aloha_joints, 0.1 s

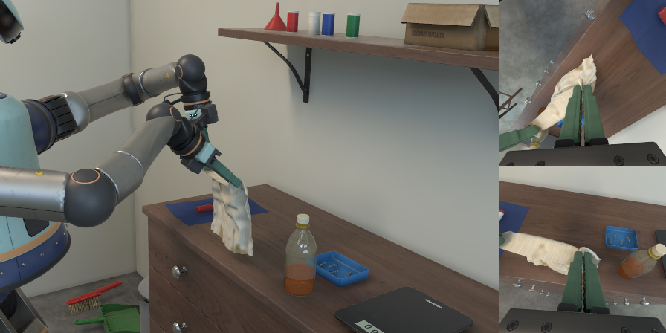R joints 85 -7 -76 84 -129 67 43, 480 226 207, 50 56 -66, 75 -66 1, 2. L joints 113 76 -91 117 -83 97 -138, 392 338 207, 20 -1 -98, 0 100 -1, 3. Torso joints 305. Camera 727 -935 581, -17 95 -28, 98 19 3
[1.971, 1.328, -1.593, 2.044, -1.443, 1.691, -2.417, 0.04, 1.477, -0.119, -1.320, 1.458, -2.258, 1.167, 0.745, 0.03, 0.305]

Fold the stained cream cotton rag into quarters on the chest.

[1.984, 1.323, -1.579, 2.053, -1.425, 1.711, -2.409, 0.07, 1.491, -0.111, -1.309, 1.481, -2.242, 1.195, 0.753, 0.03, 0.305]
